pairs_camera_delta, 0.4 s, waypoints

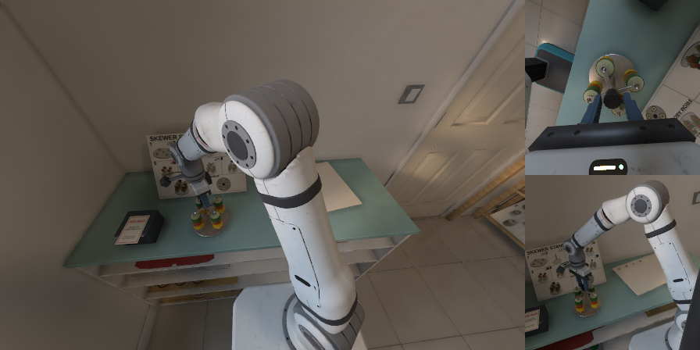R -221 95 662, 0 73 69, -57 -56 60, 39. Base. Camera 671, 0 -73 -69

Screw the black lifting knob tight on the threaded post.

position x=+0 y=-1 z=+0 rotation rx=-0.1 ry=-37.2 rz=-35.4 | base forward=+0 left=+0 turn_left=+0.0
